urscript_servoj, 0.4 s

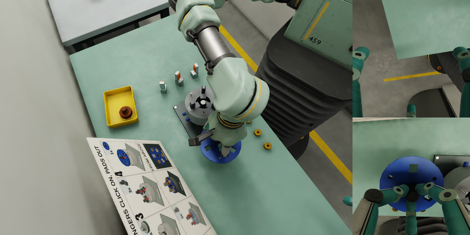R joints 109 18 -104 86 -103 101 -8, 530 -61 138, 0 0 -100, -75 -66 0, 13, tips 0 -13 145, 14 8 146, -13 7 145. L joints 121 50 -105 96 -111 120 -86, 487 304 217, 0 0 -100, 0 -100 0, 142, tips 0 82 147, 71 -41 147, -71 -41 147. Torso joints 279. Base. Camera 731 3 689, -28 -34 -90, -68 73 -6
servoj([1.9080, 0.3117, -1.8077, 1.4967, -1.7954, 1.7682, -0.1436]) # right
rq_move(232) # right
set_thumb([0.000, -0.013, 0.145]) # right
set_index([0.014, 0.008, 0.146]) # right
set_middle([-0.013, 0.007, 0.145]) # right
servoj([2.1112, 0.8654, -1.8285, 1.6671, -1.9306, 2.0963, -1.5057]) # left
rq_move(0) # left
set_thumb([0.000, 0.082, 0.147]) # left
set_index([0.071, -0.041, 0.147]) # left
set_middle([-0.071, -0.041, 0.147]) # left
set_torso([0.279])
set_base([0.000, 0.000, 0.0000])

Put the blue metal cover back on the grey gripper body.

servoj([2.0465, 0.5952, -1.8066, 1.8065, -1.7707, 1.8392, -0.1457]) # right
rq_move(207) # right
set_thumb([0.000, 0.014, 0.127]) # right
set_index([-0.022, -0.012, 0.115]) # right
set_middle([0.021, -0.011, 0.116]) # right
set_base([0.000, 0.000, -0.0001])
